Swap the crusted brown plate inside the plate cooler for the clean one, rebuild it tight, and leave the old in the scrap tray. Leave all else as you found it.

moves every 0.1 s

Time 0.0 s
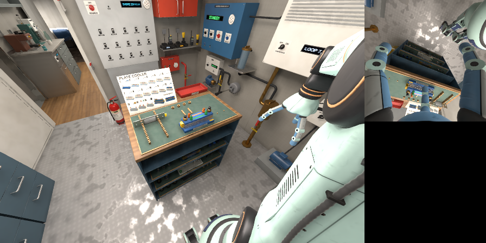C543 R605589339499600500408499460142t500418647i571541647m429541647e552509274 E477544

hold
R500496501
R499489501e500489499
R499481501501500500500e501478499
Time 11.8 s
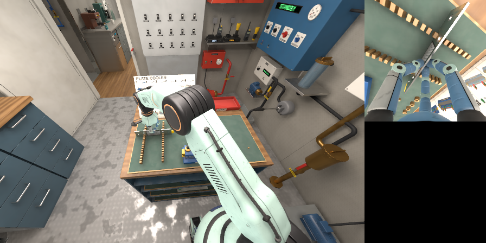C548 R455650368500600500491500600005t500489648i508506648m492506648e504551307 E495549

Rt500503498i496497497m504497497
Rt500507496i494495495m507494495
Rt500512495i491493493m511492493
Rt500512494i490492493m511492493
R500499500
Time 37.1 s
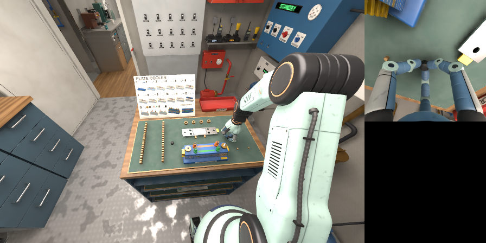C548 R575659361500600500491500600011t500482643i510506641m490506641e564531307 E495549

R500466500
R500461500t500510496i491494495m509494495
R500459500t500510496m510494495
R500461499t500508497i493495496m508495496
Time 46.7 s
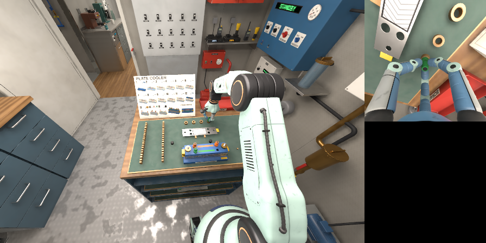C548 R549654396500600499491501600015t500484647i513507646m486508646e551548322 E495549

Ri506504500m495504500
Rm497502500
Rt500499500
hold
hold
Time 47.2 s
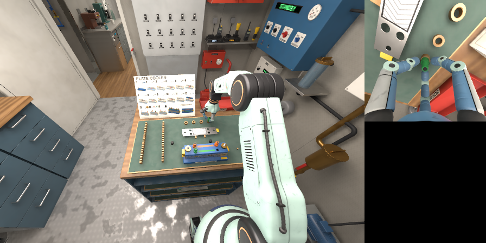C548 R549654396500600499491501600028t500478647i519511646m481511646e551548322 E495549

R500484500
R500468500
R500459499
R500459497
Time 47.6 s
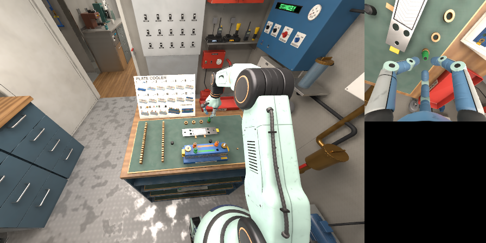C548 R549640396500600499491501600028t500478647i519511646m481511646e551543319 E495549

R499465489500499500500
R499473478500497500500
R500484464500494500500
R500492453499493500500
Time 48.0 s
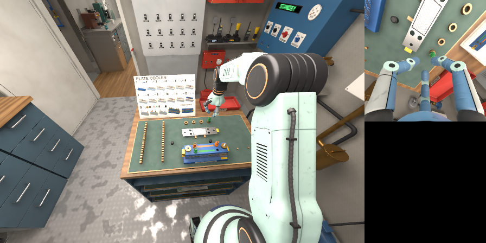C548 R549631384500600500484500599028t500478647i519511646m481511646e551532309 E495549

R499497447499493500500
R499499447499492500500
R499500446499492500500
R499499445499492500500
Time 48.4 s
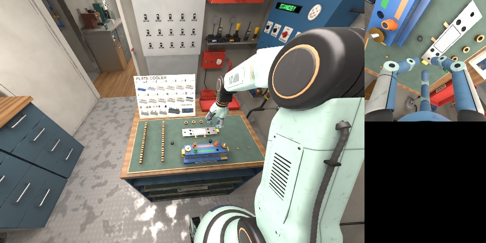C548 R548630360500600500473500596028t500478647i519511646m481511646e551519292 E495549

R499499445499492500500
R499500448499492500500
R499501457499493500500
R500501470499495500500
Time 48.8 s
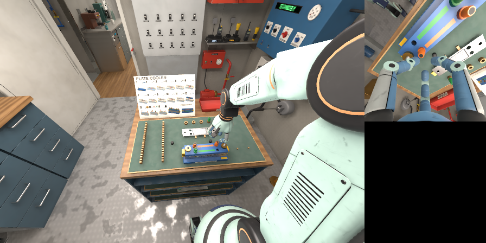C548 R548630340500600500463500593028t500478647i519511646m481511646e551511277 E495549

R500501485
hold
hold
R500500500
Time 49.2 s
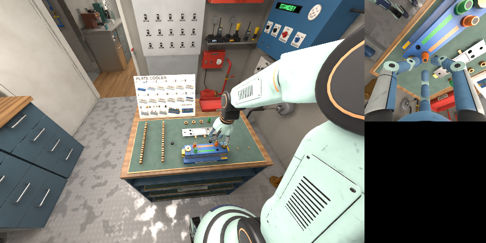C548 R548631337500600499462501592028t500478647i519511646m481511646e551510274 E495549

hold
hold
hold
R499510499
R499518498
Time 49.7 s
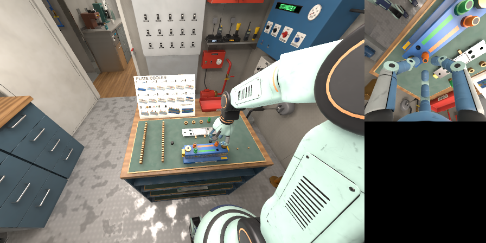C548 R548631337500600499462501592028t500478647i519511646m481511646e551511275 E495549

R499518499
R500513500
R500507499
hold
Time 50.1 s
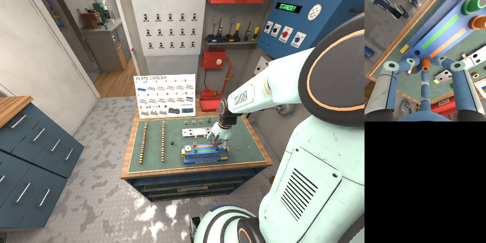C548 R548638337500600499462501592028t500478647i519511646m481511646e551512279 E495549

R500500500
hold
Rt500505500i496498500m504498500
hold
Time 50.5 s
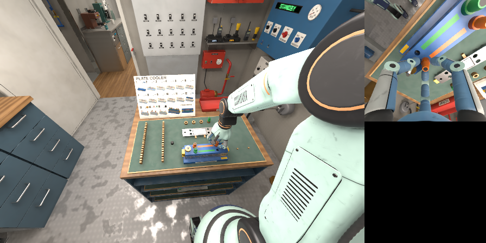C548 R548638337500600499462501592024t500480647i518510646m482510647e551512279 E495549

Rt500505500m504498500
Rt500505500i496498500m504498500
Rt500505500m504498500
Rt500505500i496498500m504498500
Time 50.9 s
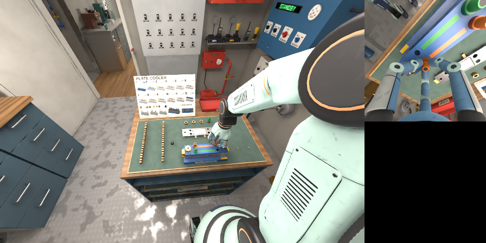C548 R548638337500600499462501592014t500486647i514508646m486508647e551512279 E495549

Rt500505500i496498500m501500500
Rt500500499i496498500
Rt500504498i496498498m505497497
Rt500510495i490494494m513492493
Rt500513494i487492491m516490491
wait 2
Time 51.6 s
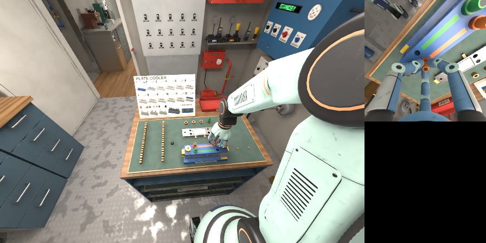C548 R548638337500600499462501592009t500489646i511507646m488507646e551512279 E495549

R500496500
R500492500
R500489501t500512494i486492492m516491491
R500490500
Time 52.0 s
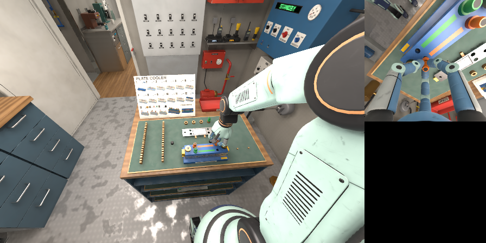C548 R548636337500600499462501592009t500489647i511506646m488507646e551511277 E495549

R500491500t500511494i487493492m515491491
R500491502
R498489511500502500500
R495488523500504500500
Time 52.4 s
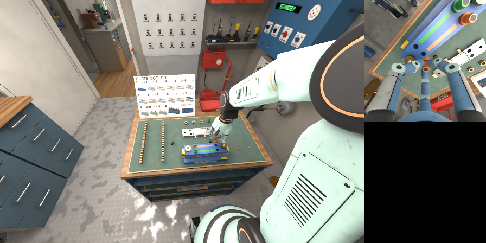C548 R547631339500600499463501593009t500489646i511506646m488507646e551511276 E495549

R491493537500505500500
R489498549500507500500
R489501553500508500500t500512494i486492492
R489501553501508500500t500513493i484491490m517489489
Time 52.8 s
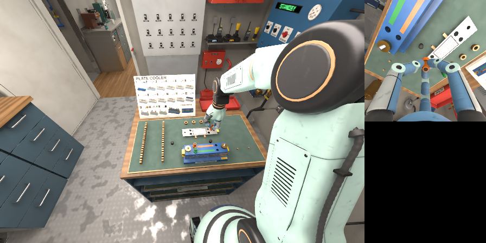C548 R543629361500600499474501597009t500489646i511506646m488507646e549517288 E495549

R488501553501508500500t500515492i482490489m519488488
R488501552501508500500i481490488m520488487
R489503551501507500500
R490507548501506500500
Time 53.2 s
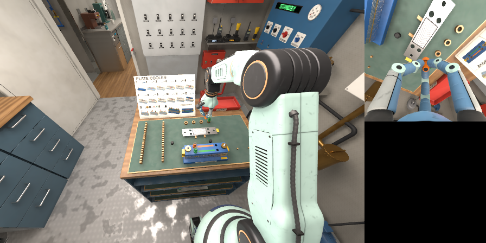C548 R538630383500600499485501599009t500489646i511506646m488507646e546529305 E495549

R492514538501505500500
R494521528501504500500
R496529518501503500500
R498534510501502500500
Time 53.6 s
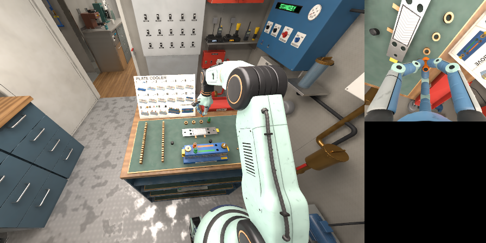C548 R535640394500600498490502600009t500489646i511506646m488507646e544541316 E495549

R499533505
R500528501
R500516499
R500506499
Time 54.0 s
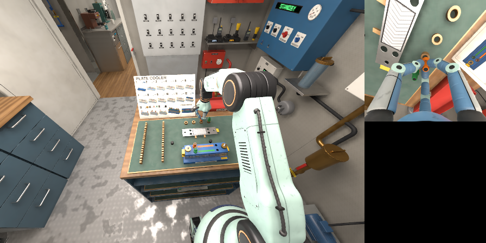C548 R535650395500600499491501600009t500489646i511506646m488507646e544547320 E495549

hold
hold
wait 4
R500501500
R500503499
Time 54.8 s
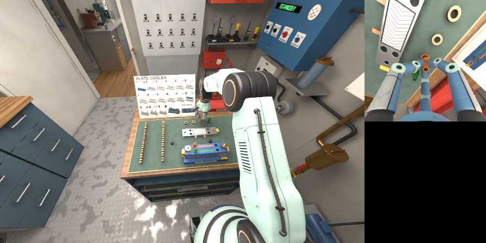C548 R535650395500600499491501600009t500489646i511506646m488507646e544547320 E495549

R500504499
R500504500
R500504500
hold
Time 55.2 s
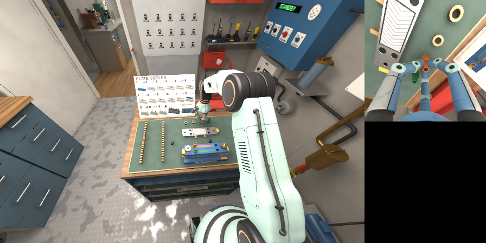C548 R535652395500600499491501600009t500489646i511506646m488507646e544547321 E495549

hold
hold
R500503500
R500506500
R500505500
